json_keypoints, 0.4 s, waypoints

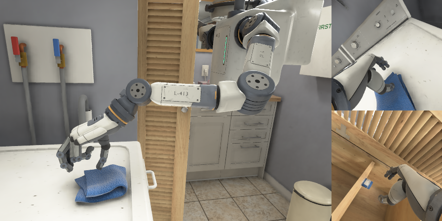R 399 -345 1170, 99 -3 -12, 3 100 -1, 59, tips 15 10 124, 24 84 126, 6 83 125, -10 40 66, -22 39 59. L 570 317 990, 14 2 -99, -98 -12 -15, 51, tips 15 -14 124, 24 -80 126, 6 -80 125, -10 -41 66, -21 -39 60. Camera 471 789 1256, -19 -95 -26, -98 19 4
{"right": {"points": [279.6, -341.4, 1184.3, 397.4, -384.7, 1170.0, 399.9, -306.0, 1169.5], "thumb": [15.1, 9.7, 124.1], "index": [24.1, 83.6, 125.5], "middle": [6.4, 83.4, 124.9], "ring": [-9.6, 40.4, 65.7], "little": [-21.6, 38.8, 59.4]}, "left": {"points": [552.8, 315.0, 1108.8, 535.3, 313.2, 984.9, 605.0, 321.8, 995.3], "thumb": [14.7, -13.9, 123.9], "index": [23.8, -80.0, 125.8], "middle": [5.8, -79.7, 125.0], "ring": [-9.6, -40.7, 65.8], "little": [-21.1, -39.3, 59.6]}}

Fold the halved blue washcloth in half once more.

{"right": {"points": [279.9, -340.6, 1184.0, 397.3, -385.0, 1169.8, 400.4, -305.8, 1169.3], "thumb": [15.2, 9.0, 124.5], "index": [24.1, 83.5, 125.5], "middle": [6.4, 83.5, 124.9], "ring": [-9.7, 40.4, 65.5], "little": [-21.3, 38.8, 58.9]}, "left": {"points": [560.2, 321.5, 1137.7, 531.7, 318.4, 1016.0, 601.9, 327.1, 1019.9], "thumb": [14.8, -13.6, 124.1], "index": [23.8, -80.4, 125.4], "middle": [6.1, -79.6, 125.2], "little": [-21.3, -39.4, 59.2]}}
